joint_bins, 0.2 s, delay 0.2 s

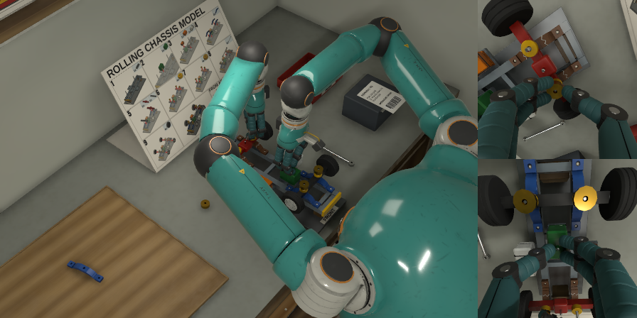R joints 119 53 -71 119 104 -91 -2, 390 -52 111, 1 0 -100, -8 100 0, 4, tips 0 -11 146, 12 10 147, -12 10 147. L joints 126 25 -78 64 -78 93 37, 535 -71 118, 0 0 -100, 86 -50 0, 11, tips 0 14 144, 12 -13 146, -12 -15 146. Torso joints 403. Base. Camera -257 808 1315, 46 -49 -74, -73 -68 -1

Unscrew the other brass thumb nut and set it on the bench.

126 127 127 128 126 129 127 24 128 128 128 128 128 128 128 128 128 129 129 120 128 135 122 211 0 128 128 128 128 128 128 128 128 128 131 128 128 128
